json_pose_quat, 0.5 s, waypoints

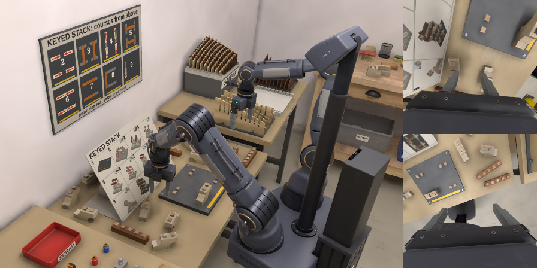R 407 -180 297, 0 0 -100, 0 -100 0, 110. L 475 223 114, 0 0 -100, -88 -48 0, 52. Base. Camera -399 1062 1105, 54 -66 -52, -75 -66 6
{"right": {"position": [0.407, -0.180, 0.297], "rotation": [0.000, -1.000, 0.000, 0.001], "gripper": 0.110}, "left": {"position": [0.475, 0.223, 0.114], "rotation": [0.001, 0.861, -0.508, 0.000], "gripper": 0.052}, "base": [0.000, 0.000, 0.000]}

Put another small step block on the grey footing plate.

{"left": {"position": [0.501, 0.273, 0.089], "rotation": [-0.001, 0.875, -0.484, -0.001]}}
